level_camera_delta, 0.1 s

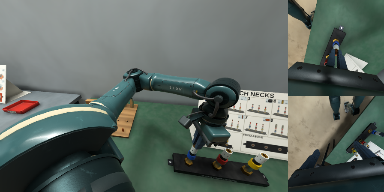R 326 148 -57, 0 100 0, -64 0 77, 110. L 189 328 208, 0 100 1, -5 0 100, 9. Base. Head 50 32. Camera 488, 0 53 85, 100 0 0

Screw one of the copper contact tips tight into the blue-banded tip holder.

R500500500 L500500500500553500514 B500500500
